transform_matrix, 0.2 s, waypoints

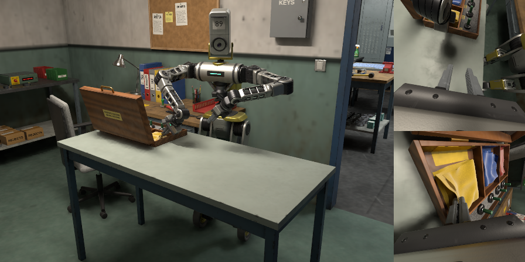R 438 -178 47, -12 -72 -69, -11 -68 72, 2. L 396 115 159, -12 -70 -71, -99 16 0, 30. Base. Camera 2037 950 680, -83 -47 -30, -49 87 -1
right matrix: 0.987 -0.110 -0.116 0.438 -0.160 -0.680 -0.716 -0.178 0.000 0.725 -0.689 0.047; gripper: 0.002
left matrix: -0.112 -0.987 -0.116 0.396 -0.699 0.161 -0.696 0.115 0.706 0.003 -0.708 0.159; gripper: 0.030
base: 0.000 0.000 0.000

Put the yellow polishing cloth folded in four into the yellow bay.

right matrix: 0.987 -0.107 -0.119 0.439 -0.160 -0.688 -0.708 -0.176 -0.006 0.718 -0.696 0.045; gripper: 0.013
left matrix: -0.118 -0.988 -0.103 0.397 -0.703 0.156 -0.694 0.115 0.701 -0.009 -0.713 0.159
